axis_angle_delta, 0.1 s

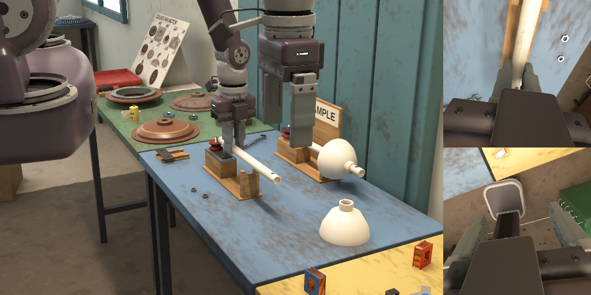R 397 -191 1134, 0 0 -100, 0 -100 0, 94. L 472 312 919, 0 0 -100, -99 -15 0, 18. Camera 125 -855 1368, 25 90 -35, 96 -27 -2

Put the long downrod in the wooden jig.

right position: 0.0 0.0 0.0; rotation: 0.49 -0.87 -0.04 0.1
left position: 0.0 0.1 -0.4; rotation: -0.98 -0.21 -0.05 0.2; gripper: 0.0
